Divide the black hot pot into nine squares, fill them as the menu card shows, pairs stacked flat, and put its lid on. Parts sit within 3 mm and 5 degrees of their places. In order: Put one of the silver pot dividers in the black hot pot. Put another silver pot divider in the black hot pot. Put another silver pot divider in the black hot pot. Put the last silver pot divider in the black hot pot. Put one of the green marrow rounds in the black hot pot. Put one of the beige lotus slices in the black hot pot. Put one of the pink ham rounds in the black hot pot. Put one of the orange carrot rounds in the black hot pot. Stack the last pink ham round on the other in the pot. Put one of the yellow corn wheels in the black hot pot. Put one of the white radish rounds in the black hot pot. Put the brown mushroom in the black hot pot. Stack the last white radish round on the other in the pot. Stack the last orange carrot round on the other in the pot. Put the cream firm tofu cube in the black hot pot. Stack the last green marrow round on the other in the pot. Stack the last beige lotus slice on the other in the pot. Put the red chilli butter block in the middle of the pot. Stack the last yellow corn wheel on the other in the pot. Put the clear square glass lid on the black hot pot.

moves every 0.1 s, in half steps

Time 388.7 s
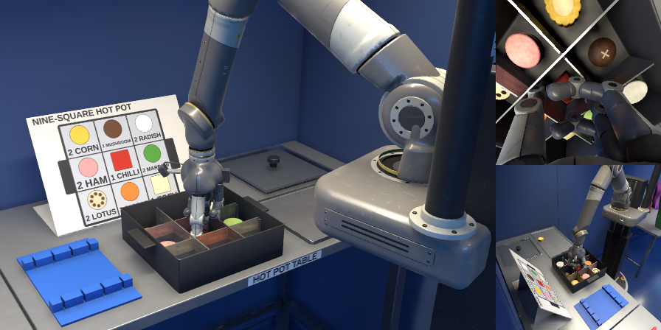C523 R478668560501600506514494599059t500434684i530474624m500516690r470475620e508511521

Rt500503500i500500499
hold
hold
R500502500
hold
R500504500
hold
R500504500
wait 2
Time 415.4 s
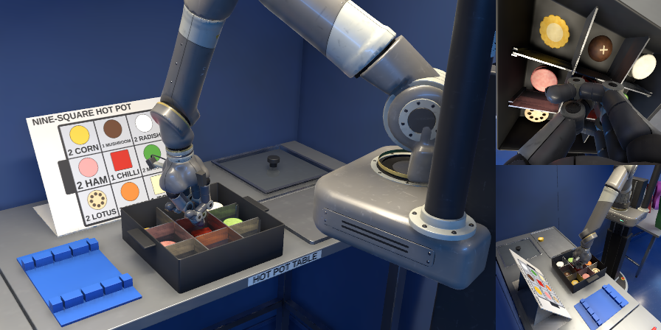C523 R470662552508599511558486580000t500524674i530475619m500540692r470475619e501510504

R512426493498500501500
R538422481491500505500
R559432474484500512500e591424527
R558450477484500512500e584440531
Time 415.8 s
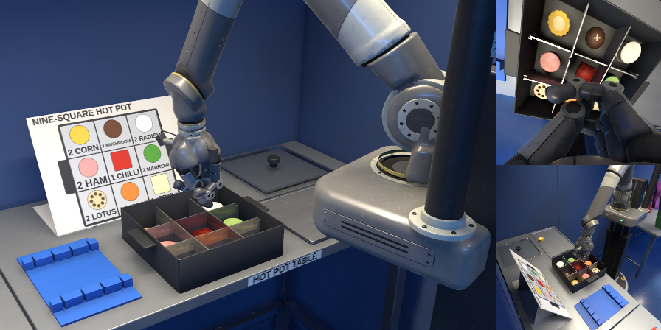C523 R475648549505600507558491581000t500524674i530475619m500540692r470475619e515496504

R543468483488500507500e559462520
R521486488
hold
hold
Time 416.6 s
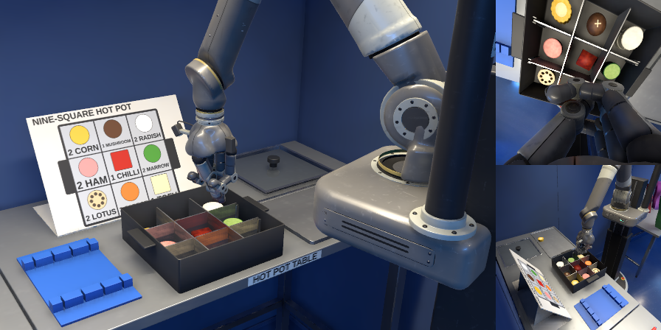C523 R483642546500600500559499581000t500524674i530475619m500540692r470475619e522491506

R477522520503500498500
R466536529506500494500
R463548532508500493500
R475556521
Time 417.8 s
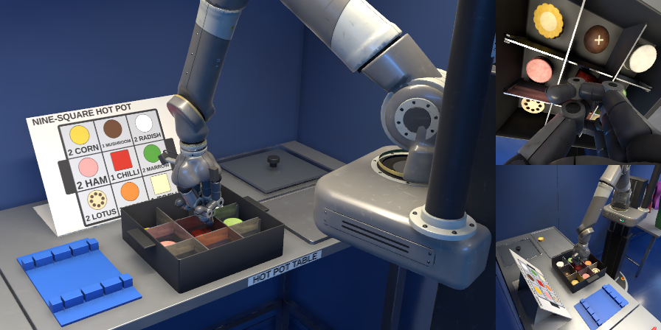C523 R475661553504600505559493581000t500524674i530475619m500540692r470475619e506507511

R501506502
R502514503
R502516503
R500514504
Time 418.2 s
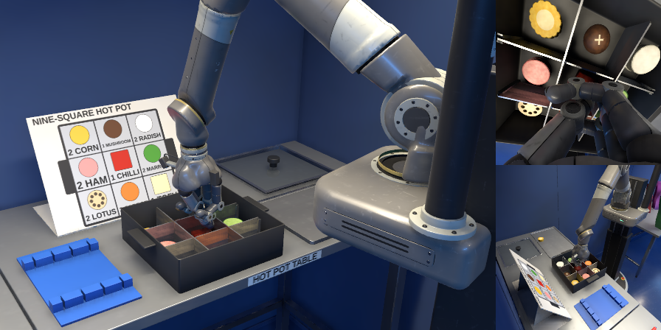C523 R476664553505600505559493581000t500524674i530475619m500540692r470475619e505509513

hold
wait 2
R500502500
R498504501
R496502500
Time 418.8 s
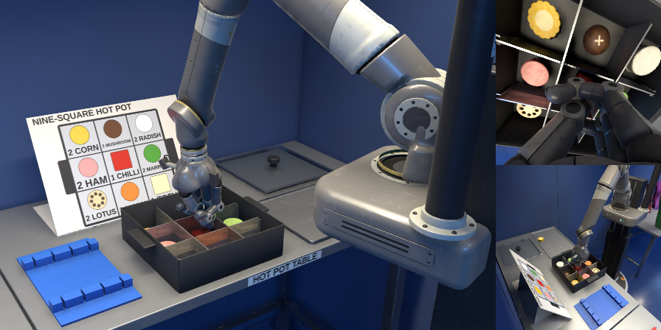C523 R476665554505600506559493581000t500524674i530475619m500540692r470475619e505510513

R494502501
R494502501
R496502500
hold
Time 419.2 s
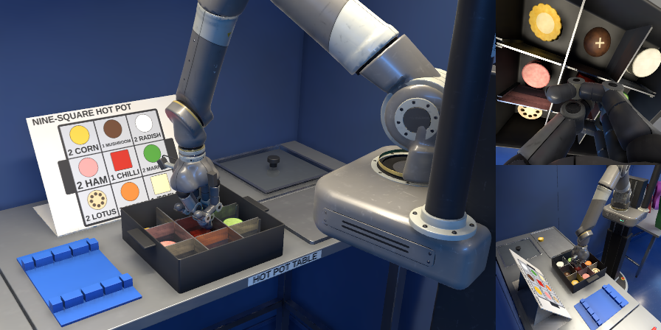C523 R475665554505600506559493581000t500524674i530475619m500540692r470475619e504510513

R497500499
R497492499
R498478501
R501452502
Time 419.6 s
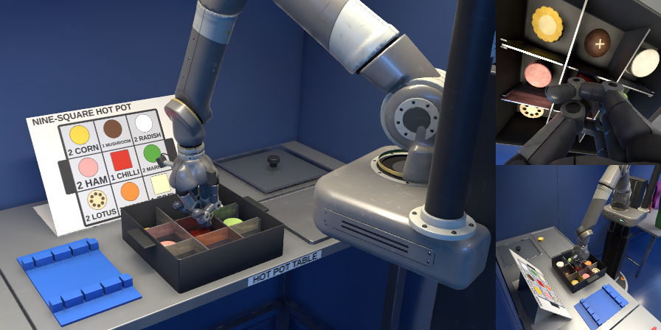C523 R474663554505600506559493581000t500524674i530475619m500540692r470475619e505509512

R506428499498500501500
R527420483495500503500
R546428467491500505500
R546446467491500505500
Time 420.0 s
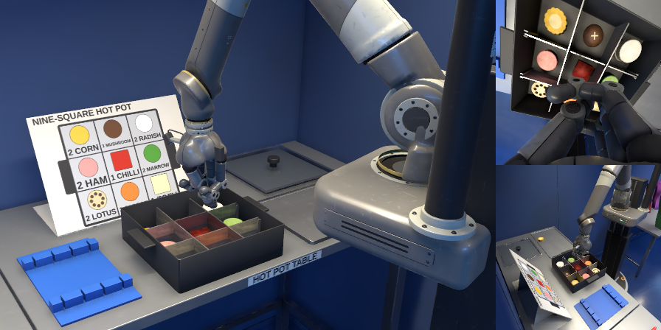C523 R479647550502600503559497581000t500524674i530475619m500540692r470475619e517496508

R532464475495500503500
R514484485
R504496495497500499500
hold
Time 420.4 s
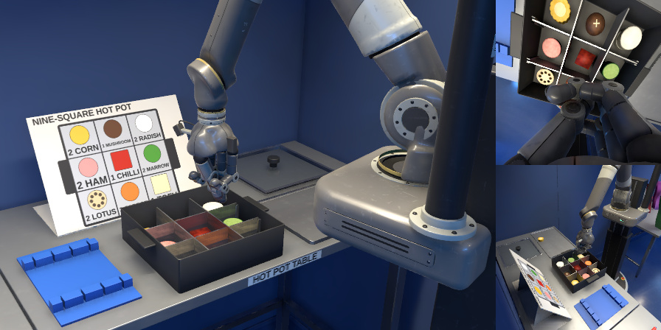C523 R484642546500600500559500581000t500524674i530475619m500540692r470475619e523491507

hold
hold
R499500498
R496502500
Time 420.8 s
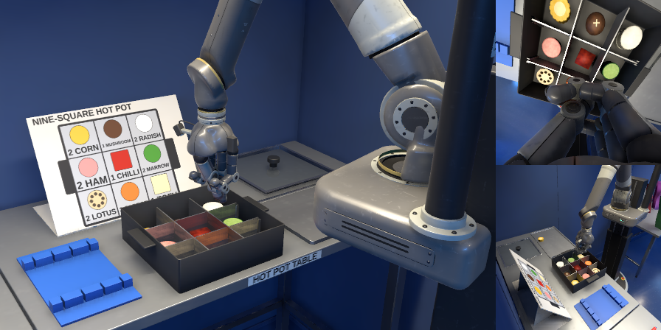C523 R484642546500600500559500581000t500524674i530475619m500540692r470475619e523491507

R482508505
R463518512
R442532519
R433542524
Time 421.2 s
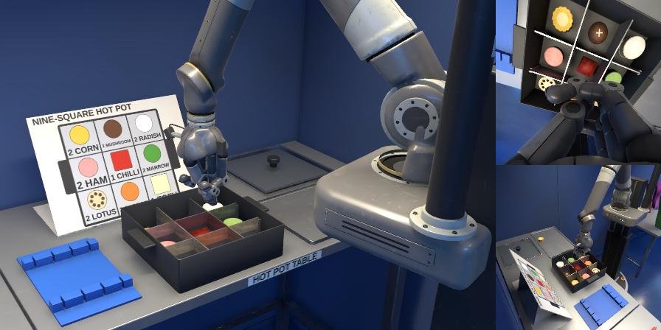C523 R476646549501600500559500581000t500524674i530475619m500540692r470475619e517496509

R452552518
R480558509
R495554503
R498544501
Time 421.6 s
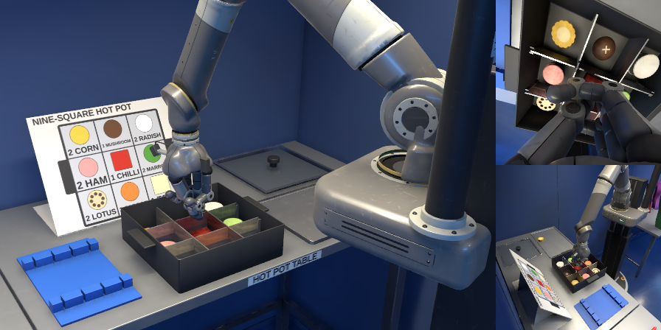C523 R469658552501600499559500581000t500524674i530475619m500540692r470475619e508506514

R500526500
R502508499
hold
hold
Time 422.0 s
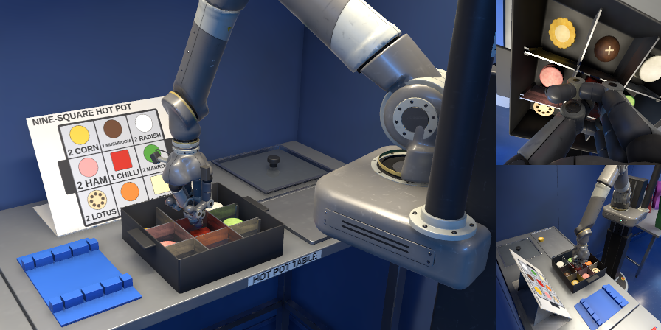C523 R469661551500600500559500581000t500524674i530475619m500540692r470475619e507508515

hold
R497506499
R498510497
R499510498
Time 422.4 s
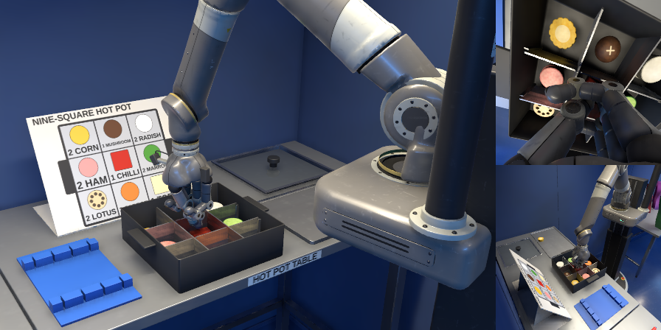C523 R469662551500600500559500581000t500524674i530475619m500540692r470475619e506509515

R497508499
hold
hold
R501500497
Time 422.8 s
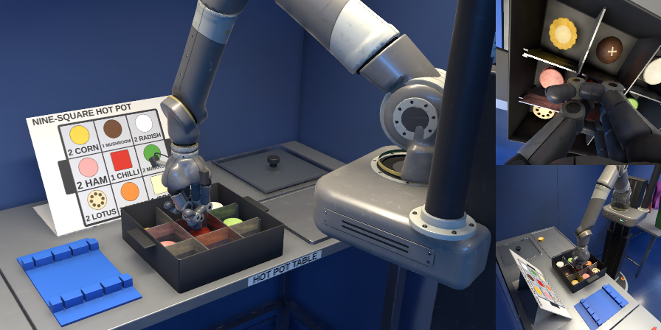C523 R469663551500600500559500581000t500524674i530475619m500540692r470475619e506510515

R502500495500496500500e506496506
R501498493
R499498494500496500500
R499500494500494500500
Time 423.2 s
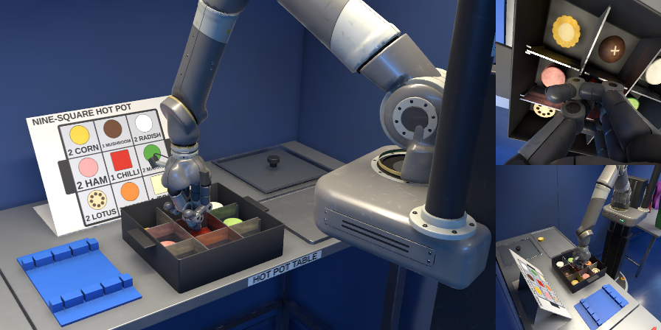C523 R469663550500600500557500582000t500524674i530475619m500540692r470475619e506509515

R501500493500494500500
R502500495500496500500
R502500495500496500500
hold
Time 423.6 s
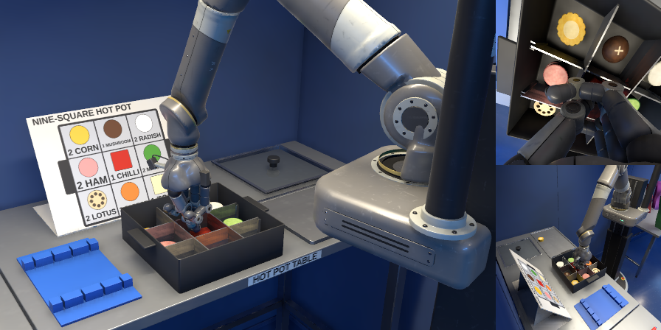C523 R469663548500600500553500585000t500524674i530475619m500540692r470475619e506509515

hold
R500496500
R500492500
R500486500
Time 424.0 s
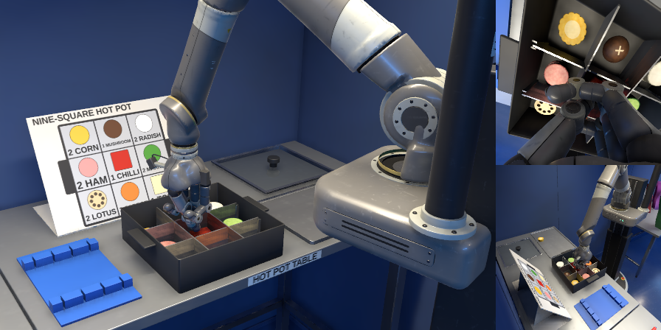C523 R469662548500600500553500585000t500524674i530475619m500540692r470475619e507508515

R501476502
R507452501
R519430496
R543426494
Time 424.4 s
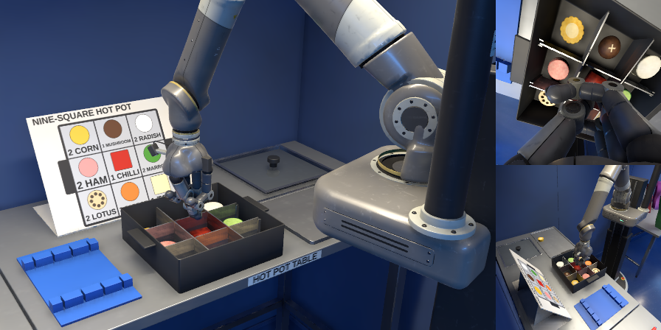C523 R471652548500600500553500585000t500524674i530475619m500540692r470475619e512501511

R565438493
R561458498
R543474499
R520488498
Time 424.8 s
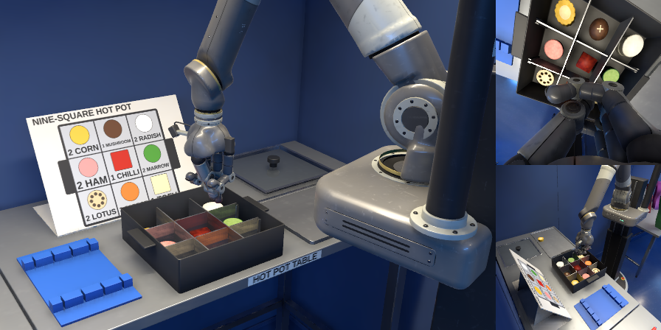C523 R482642547500600500553500585000t500524674i530475619m500540692r470475619e523491508

hold
R500500500
hold
hold
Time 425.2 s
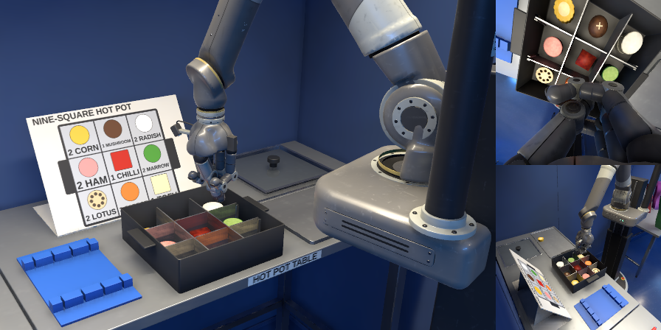C523 R483642547500600500553500585000t500524674i530475619m500540692r470475619e523491508

hold
R484508504500502500500
R465518511500506500500
R445532517500508500500
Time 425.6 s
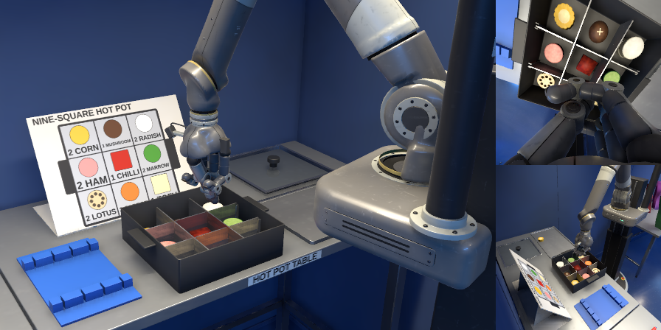C523 R478644548500600500556500583000t500524674i530475619m500540692r470475619e520493509

R436544520500510500500
R452554516
R478560510501502502500
R495558503
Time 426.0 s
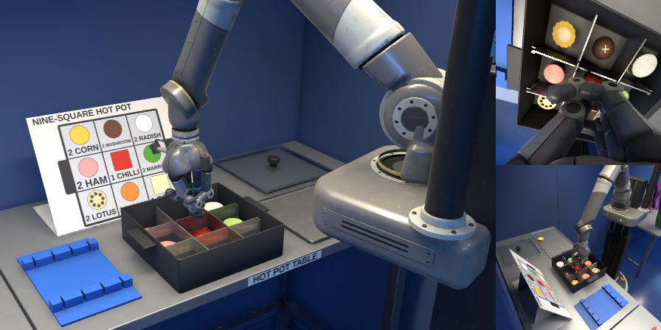C523 R469655551501600500559500581000t500524674i530475619m500540692r470475619e510504513

R500550500
R499534498
R500518500
R502510499
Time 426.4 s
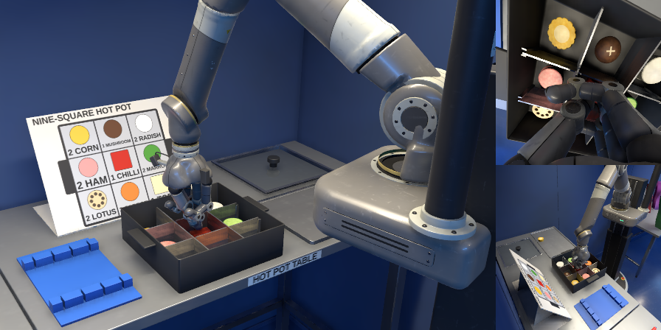C523 R469663551500600500559500581000t500524674i530475619m500540692r470475619e506509515

R501508497
R501506497
hold
R500504500
hold
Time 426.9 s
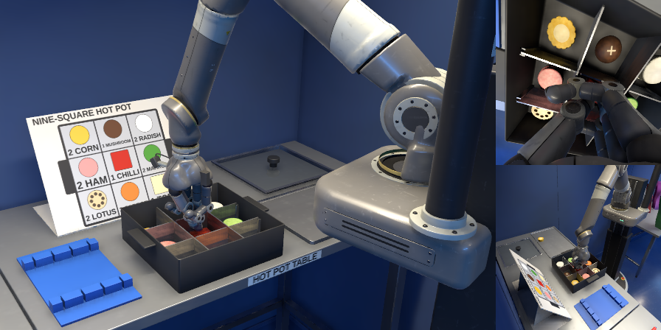C523 R469664551500600501559499581000t500524674i530475619m500540692r470475619e506510515

hold
R501504497
R500504496498498501500
R501504493498496501500
R500504491498496501500
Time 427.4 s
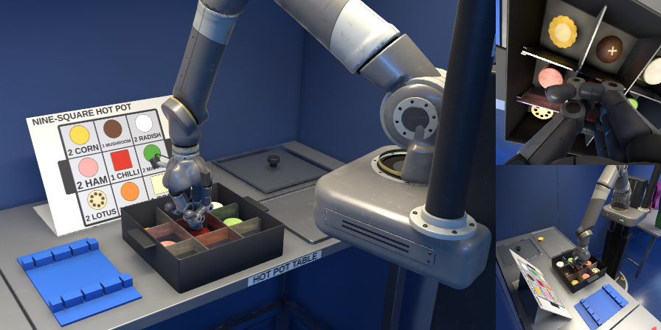C523 R469664551500600501557499582000t500525674i530475619m500540692r470475619e506510515

R500504491498496501500
R501504490498496501500
R501504490497496499500
R501504490497496499500
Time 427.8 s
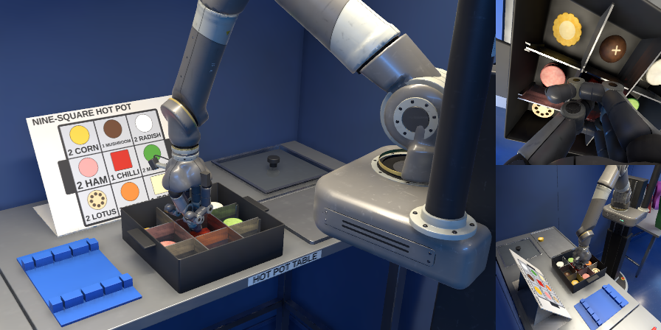C523 R469664549501600501555499583000t500525674i530475619m500540692r470475619e506510514

R501504493498496501500
R501504493498496501500
hold
R502504495
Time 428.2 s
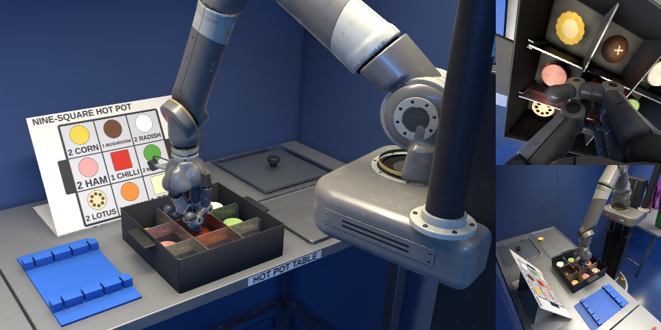C523 R469664549500600501553499585000t500525674i530475619m500540692r470475619e506509514

R503500496
R501494497
R502484499
R503470501
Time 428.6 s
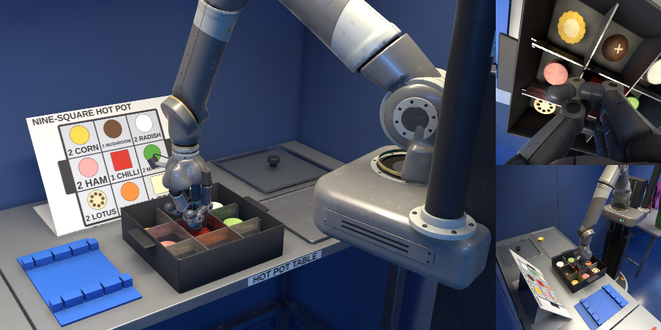C523 R469662548500600500553500585000t500525674i530475619m500540692r470475619e507508514

R508446502
R519426501
R545428498
R566442495
